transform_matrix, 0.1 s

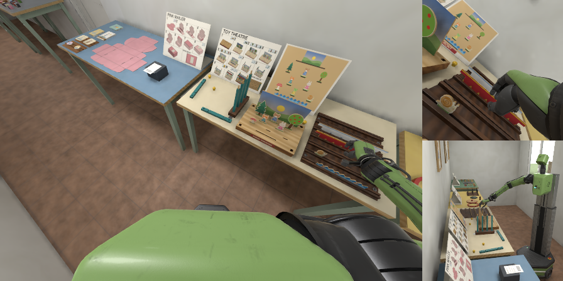R 431 -635 894, 28 -24 -93, 84 -40 36, 17, tips 15 43 123, 21 78 126, 4 73 125, -9 33 67. Base. Camera 117 1 1500, 51 2 -86, 3 -100 0
matrix: 0.462 0.842 0.278 0.431 0.882 -0.403 -0.245 -0.635 -0.094 0.358 -0.929 0.894; gripper: 0.017; thumb: 0.015 0.043 0.123; index: 0.021 0.078 0.126; middle: 0.004 0.073 0.125; ring: -0.009 0.033 0.067
base: 0.000 0.000 0.000

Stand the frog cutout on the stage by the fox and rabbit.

matrix: 0.407 0.865 0.292 0.411 0.910 -0.357 -0.211 -0.667 -0.078 0.351 -0.933 0.888; thumb: 0.016 0.044 0.122
